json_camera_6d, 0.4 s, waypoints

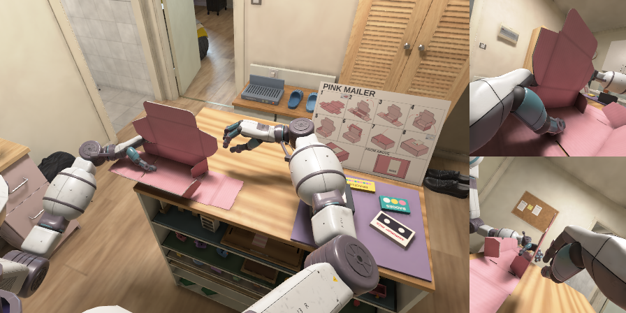R -14 -38 980, -66 42 62, -71 -62 -34, 10, tips 22 43 153, 30 74 155, 6 73 154. L -299 8 1078, 84 53 8, -51 83 -22, 78, tips 38 -14 154, 29 -113 155, 6 -112 154. Base. Camera 1649, -3 -73 -68
{"right": {"position": [-0.014, -0.038, 0.980], "rotation": [-0.244, 0.666, -0.705, -0.710, -0.618, -0.338], "gripper": 0.010, "thumb": [0.022, 0.043, 0.153], "index": [0.030, 0.074, 0.155], "middle": [0.006, 0.073, 0.154]}, "left": {"position": [-0.299, 0.008, 1.078], "rotation": [0.185, -0.145, -0.972, -0.506, 0.834, -0.220], "gripper": 0.078, "thumb": [0.038, -0.014, 0.154], "index": [0.029, -0.113, 0.155], "middle": [0.006, -0.112, 0.154]}, "base": [0.000, 0.000, 0.000]}

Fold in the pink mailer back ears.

{"right": {"position": [-0.050, -0.027, 0.973], "rotation": [-0.249, 0.667, -0.702, -0.715, -0.616, -0.331], "gripper": 0.010, "thumb": [0.022, 0.043, 0.153], "index": [0.030, 0.073, 0.155], "middle": [0.006, 0.073, 0.154]}, "left": {"position": [-0.295, 0.020, 1.087], "rotation": [0.167, -0.151, -0.974, -0.494, 0.842, -0.215], "gripper": 0.087, "thumb": [0.022, -0.005, 0.154], "index": [0.029, -0.112, 0.155], "middle": [0.006, -0.111, 0.154]}, "base": [0.000, 0.000, 0.000]}
